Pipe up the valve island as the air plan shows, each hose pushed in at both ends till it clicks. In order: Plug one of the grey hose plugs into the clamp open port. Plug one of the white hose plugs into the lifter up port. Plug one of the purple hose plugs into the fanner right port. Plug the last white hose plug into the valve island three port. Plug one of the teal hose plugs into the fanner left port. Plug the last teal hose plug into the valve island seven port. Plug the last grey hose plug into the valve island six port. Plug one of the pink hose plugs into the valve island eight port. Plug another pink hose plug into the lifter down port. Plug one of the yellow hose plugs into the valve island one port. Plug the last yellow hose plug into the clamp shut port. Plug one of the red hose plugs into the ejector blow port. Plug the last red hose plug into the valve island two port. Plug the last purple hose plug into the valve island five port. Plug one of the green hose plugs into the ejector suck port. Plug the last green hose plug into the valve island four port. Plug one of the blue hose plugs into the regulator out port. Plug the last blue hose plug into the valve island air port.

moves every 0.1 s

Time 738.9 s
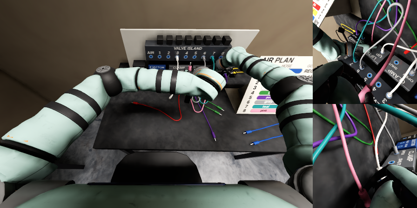C558 R583624383518590539402519501011t514522591i514555592m505537554e601559297 L537577344455532583411477461003t516473590i515452591m506463553e464558306 E500552

Rt500500499i500502499m500500506 Lt499494497
Rm500500505
Rt500501500m500500504
R498497498m500500503
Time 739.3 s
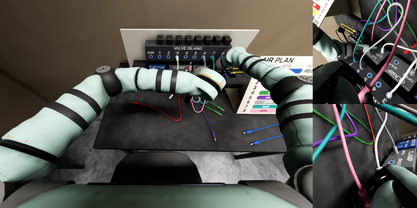C558 R583624383518590539402519501013t514522590i514557591m505537561e601559297 L537577344455532583411477461003t515473590i515452591m506463553e464558306 E500552

R497493495
R496487491
R501481488500500496500
R506478485501499492500
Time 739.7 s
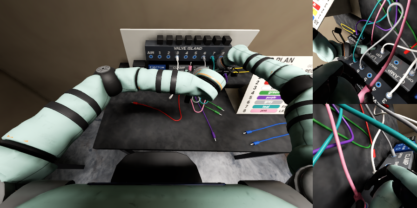C558 R583619380520590539402522501012t514522591i514557591m505537562e606555295 L537577344455532583411477461003t515473590i515452591m506463553e464558306 E500552

R510478484501498490500
R514478485500498490500
R513477485500499493500
R510475485
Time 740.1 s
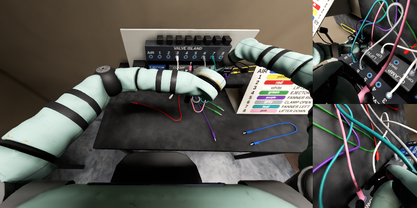C558 R589610374532586541406535500012t514522591i514557591m505537562e613546289 L537577344455532583411477461003t515473590i515452591m506463553e464558306 E500552

R508472486500500498500
R507471487501500498500e508483491
R504471487501499499500e507483490
R502471487501499500500
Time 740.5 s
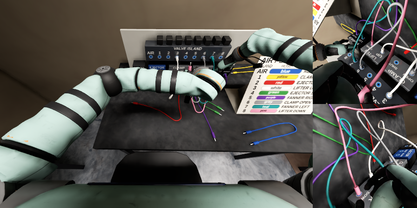C558 R593598369534584542407537500012t514522591i514557591m505537562e618538283 L537577344455532583411477461003t515473590i515452591m506463553e464558306 E500552

R501471488502499501500
R500471489503499502500
R500471490504498503500 L501497502
R500470490504498503500 L502494506500500499500
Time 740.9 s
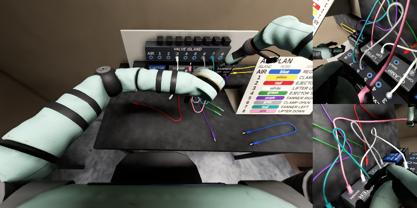C558 R593586365530583547406535499012t514522591i514557591m505537562e622534277 L537577345455532583411477461003t515473590i515452591m506463553e464558306 E500552

R500470490504498503500 L504492510500500498500
R500470489505498503500 L505490513499500498500
R500471489505499502500 L505489513499501498500t500493497i502508495
R500471488504499503500 L505490513500501498500t500491496i502509494
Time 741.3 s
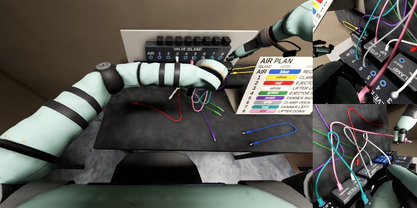C558 R593573361526580554405531500012t514522591i514557591m505537562e625529270 L540574351456534583410479461003t515473590i515452591m506463553e465555307 E500552

R501471487503498504500 L505490514500500498500t501492497
R501471487503499505500 L506490514499501498500t501491497
R501471487502500506500 L506490513499501498500t501490496i502510495
R502471486502499506500 L505490514500500498500t501488494i502511493
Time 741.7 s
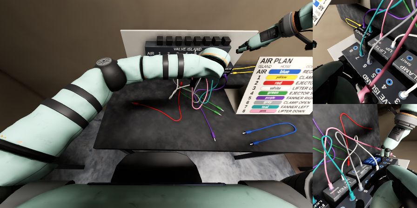C558 R594561355519579558403524500012t514522591i514557591m505537562e628526262 L543570357457536583410481461003t515473590i516452591m506463553e468551306 E500552

R503472486503499505500 L505490514500500498500t501486493i502513492
R504473486502500505500 L505490514500501498500t502485492i501514491
R504473485502499506500 L505491512500501498500
R504474484502499506500 L504492510
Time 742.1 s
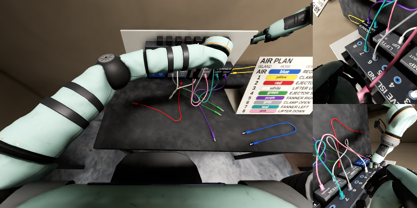C558 R596550350513578561401517500012t514522591i514557591m505537562e629523255 L545567364458537583409483461002t514472589i516452591m506463553e472548305 E500552

R504476485502499505500 L503492508500500499500t502487494i502513492
R504480486502500504500 L501494505t502491497i502509495m500499499
R503484489502500504500 L500496502500501499500t502495498i501506497
R502488492
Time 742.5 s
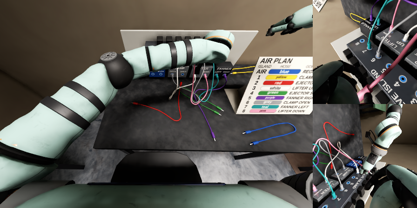C558 R598540344506577564400508499012t514522591i514557591m505537562e630522249 L547565368458538583409484462003t514473590i518452591m506462552e473546304 E500552

R501492495
R499496498 Lm500500501
hold
hold
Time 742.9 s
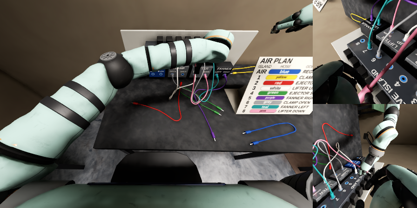C558 R599539343505577564400508499012t514522591i514557591m505537562e630521248 L547565368459538583409484462004t515474590i516452591m506462553e473546304 E500552

hold
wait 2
R497499499
hold
R498498498500500501500
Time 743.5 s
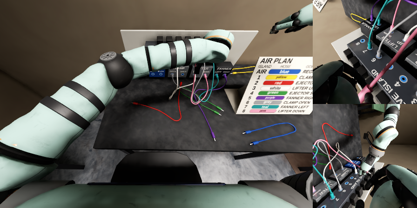C558 R598539343505577564400508499012t514522591i514557591m505537562e630521248 L547565368459538583409484462004t515474590i516452591m506462553e473546304 E500552

R499498498
hold
L498498498
L497498499 B500499500
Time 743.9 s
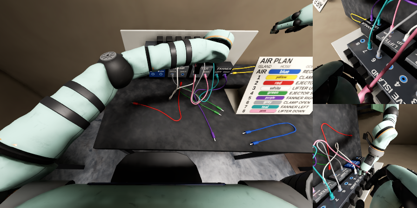C558 R598539343505577564400507499012t514522591i514557591m505537562e630521248 L547565367459538583409484462004t515474590i516452591m506462553e473546304 E500552

L495498499 B500498499
L495498499 B500497499
L494499499500499500500 B500496499
L492499499 B500495498
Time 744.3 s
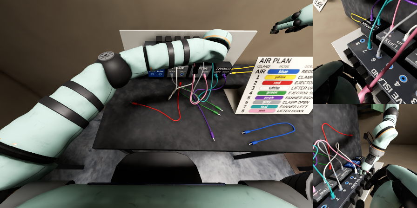C558 R598539343505577564400507499012t514522591i514557591m505537562e630521248 L545565368458538583409484462004t515474590i516452591m506462553e472546305 E500552

L491498500 B500494498
L490498500 B500493498
L488498499500499500500 B500492497
L486498499 B500491497
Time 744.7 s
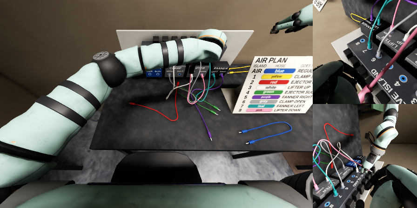C558 R598539343505577564400507499012t514522591i514557591m505537562e631521248 L541565368458538582409484461004t515474590i516452591m506462553e468547307 E500552

L486499500 B500491497
L485499500500499500500 B499490497
L483498500 B499489496
L483498500500499500500e486499505 B500488496
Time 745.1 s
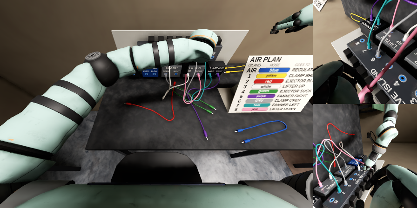C558 R598539343505577564400507499012t514522591i514557591m505537562e631521248 L535565368457538582410484460004t515474590i516452591m506462553e462549308 E500552

Re499500502 L482498500 B500487496
L482498501500499500500t501493497i500505497 B500487496
L481497500 B500486495
L479499499500499500500 B500485495
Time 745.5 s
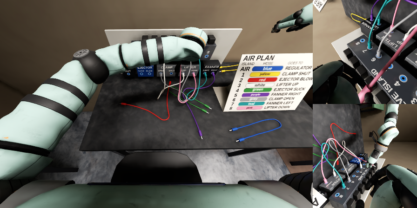C558 R598539343505577564400507499012t514522591i514557591m505537562e630521248 L527564369456538581410484459004t516473590i515452591m506462553e454548310 E500552

L479498499500498500500 B500485495
L478498500 B499485495
L477498500500499500500 B499484495
L477499500500498500500 B500484494
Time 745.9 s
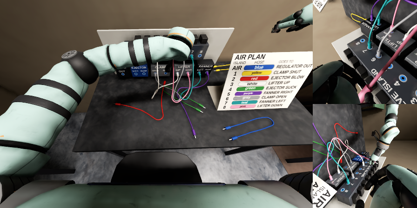C558 R598538343505577564400507499012t514522591i514557591m505537562e630521248 L517564369455538581411484458004t516473590i515452591m506462553e445549311 E500552

L478499500 B500484494
L477498500 B500484495
L476498500500499500500 B500483495
L476499500500498500500 B499483494
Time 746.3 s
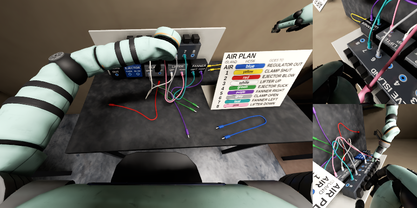C558 R598538343505577564400507499012t514522591i514557591m505537562e630521248 L507564369454538580411484456004t516473590i515452591m506462553e436550310 E500552

L477499499 B499483494
L477498498500499500500 B500483495
L477498499500498500500 B500484495
L477499500e483497497 B500484494
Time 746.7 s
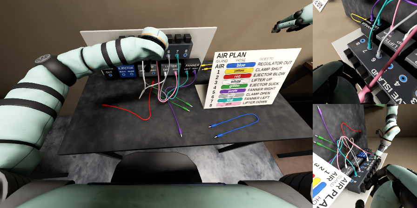C558 R598538343505577564400507499012t514522591i514557591m505537562e630521248 L497564369452538579412484454004t516473590i515452591m506462553e427551309 E500552

L477498500 B500484494
L478498499500499500500 B499484495
L479498498500498500500 B499485495
L479498498 B500485495
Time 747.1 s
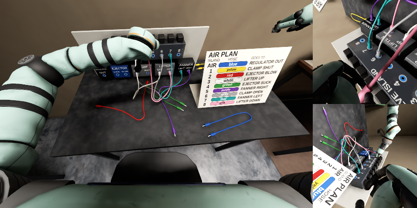C558 R599538343505577564400507499012t514522591i514557591m505537562e630521247 L488564369451538578413484453004t516473590i515452591m506462553e419550307 E500552

L479499498500499500500 B500485495
L481499499 B500486495
L482499499500499500500 B500487496
L481499499 B500488496
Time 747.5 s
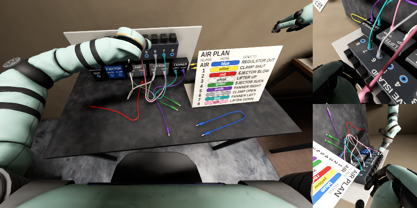C558 R599538343505577564400507499012t514522591i514557591m505537562e630521248 L480564369450538578414484452004t516473590i515452591m506462553e412550304 E500552

L482498498500499500500 B500488496
L484498498 B499489496
L486498498500499500500 B499490497
L486498498 B500490497
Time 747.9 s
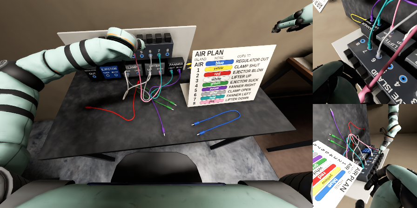C558 R599538343505577564400507499012t514522591i514557591m505537562e630521248 L473564369449538577414484451004t516473590i515452591m506462553e407550302 E500552

L487499499500499500500 B500491497
L489499500 B500493497
L490498499500499500500 B500493498
L491498498 B500494498
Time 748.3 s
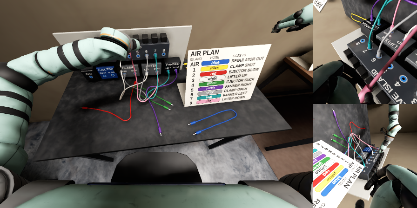C558 R599538343505577564400507499012t514522591i514557591m505537562e631521248 L469564369448538577415484450004t516473590i515452591m506462553e404550300 E500552

L493498498 B500495498
L494498498 B500496499
L495499499t499493497i501506498 B500497499
L496499499
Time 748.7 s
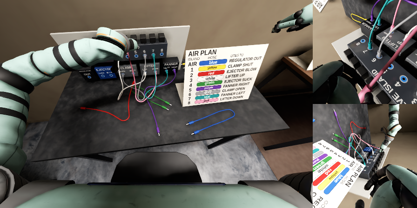C558 R599538343505577564400507499012t514522591i514557591m505537562e630521248 L466564369448538576415484450004t515473590i515452591m506462553e401550299 E500552

hold
L497498499 B500499500
L496498498
L496499498500499500500 B500498499
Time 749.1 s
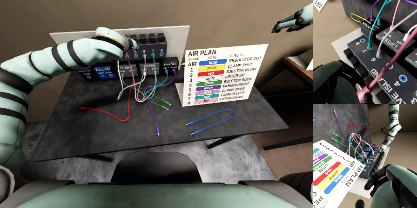C558 R599538343505577564400507499012t514522591i514557591m505537562e631521248 L465564368448538576415484450004t514473590i515452592m506462553e401550298 E500552

L495499498 B501497499
L495498497 B501496499
L493498498 B501495498
L491498497 B501494497
